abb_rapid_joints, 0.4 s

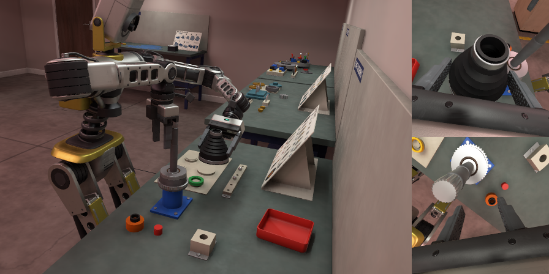R joints 111 50 -100 128 -76 86 21, 330 -160 254, 0 0 -100, 83 -56 0, 56. L joints 80 31 -90 86 -50 49 -64, 462 -37 211, -13 -81 -57, -99 16 0, 94. Torso joints 411. Base. Camera 745 -1009 632, -29 89 -35, 94 33 7
T_ROB_R: MoveAbsJ [111.1,49.5,-100.2,128.2,-75.9,86.5,21.4], vmax, fine, tool0;
T_ROB_R: g_MoveTo 56.1;
T_ROB_L: MoveAbsJ [80.5,30.8,-90.1,86.2,-49.8,49.4,-63.9], vmax, fine, tool0;
T_ROB_L: g_MoveTo 93.8;
Set_torso [411.1];
Set_base [0.0,0.0,0.0];

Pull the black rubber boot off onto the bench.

T_ROB_R: MoveAbsJ [115.5,39.3,-92.6,117.7,-66.1,92.9,7.9], vmax, fine, tool0;
T_ROB_L: MoveAbsJ [69.9,25.2,-91.5,75.9,-52.1,43.0,-71.5], vmax, fine, tool0;
T_ROB_L: g_MoveTo 83.8;
